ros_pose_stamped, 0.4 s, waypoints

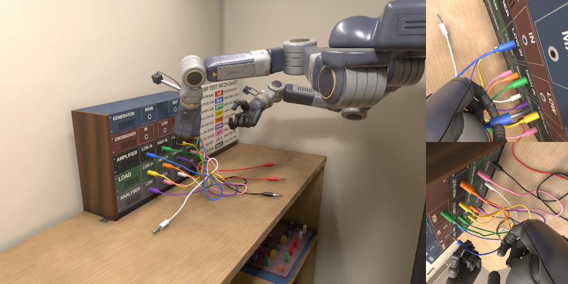R 540 -18 1072, 3 97 25, 18 24 -95, 12, tips 17 28 107, 17 66 108, 7 44 74, -10 41 66, -21 39 59. L 591 150 1036, 49 -71 -51, 8 -54 84, 2, tips 19 -34 106, 18 -57 107, 7 -45 63, -10 -43 56, -22 -42 51. Base. Camera -133 907 1311, 61 -74 -28, -78 -63 -1
right_pose: {position: {x: 0.5398, y: -0.0176, z: 1.0725}, orientation: {x: -0.611, y: -0.042, z: -0.079, w: 0.787}}
right_gripper: {position: 0.0121}
right_thumb: {thumb_x: 0.0172, thumb_y: 0.0277, thumb_z: 0.1066}
right_index: {index_x: 0.0173, index_y: 0.0660, index_z: 0.1080}
right_middle: {middle_x: 0.0065, middle_y: 0.0436, middle_z: 0.0738}
right_ring: {ring_x: -0.0100, ring_y: 0.0406, ring_z: 0.0660}
right_little: {little_x: -0.0210, little_y: 0.0390, little_z: 0.0594}
left_pose: {position: {x: 0.5906, y: 0.1505, z: 1.0365}, orientation: {x: 0.854, y: 0.154, z: 0.205, w: 0.452}}
left_gripper: {position: 0.0023}
left_thumb: {thumb_x: 0.0187, thumb_y: -0.0341, thumb_z: 0.1059}
left_index: {index_x: 0.0184, index_y: -0.0573, index_z: 0.1075}
left_middle: {middle_x: 0.0067, middle_y: -0.0454, middle_z: 0.0626}
left_ring: {ring_x: -0.0100, ring_y: -0.0433, ring_z: 0.0557}
left_little: {little_x: -0.0217, little_y: -0.0416, little_z: 0.0510}
base: {forward: 0.0000, left: 0.0000, turn_left: 0.000}

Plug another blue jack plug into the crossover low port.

right_pose: {position: {x: 0.5399, y: -0.0173, z: 1.0724}, orientation: {x: -0.611, y: -0.042, z: -0.079, w: 0.787}}
right_gripper: {position: 0.0126}
right_thumb: {thumb_x: 0.0172, thumb_y: 0.0273, thumb_z: 0.1061}
right_index: {index_x: 0.0172, index_y: 0.0659, index_z: 0.1079}
right_middle: {middle_x: 0.0065, middle_y: 0.0436, middle_z: 0.0733}
right_ring: {ring_x: -0.0100, ring_y: 0.0407, ring_z: 0.0660}
right_little: {little_x: -0.0207, little_y: 0.0389, little_z: 0.0594}
left_pose: {position: {x: 0.6093, y: 0.1538, z: 1.0263}, orientation: {x: 0.854, y: 0.155, z: 0.206, w: 0.452}}
left_gripper: {position: 0.0000}
left_thumb: {thumb_x: 0.0195, thumb_y: -0.0411, thumb_z: 0.1030}
left_index: {index_x: 0.0194, index_y: -0.0504, index_z: 0.1036}
left_middle: {middle_x: 0.0067, middle_y: -0.0452, middle_z: 0.0618}
left_ring: {ring_x: -0.0101, ring_y: -0.0435, ring_z: 0.0553}
left_little: {little_x: -0.0213, little_y: -0.0415, little_z: 0.0511}
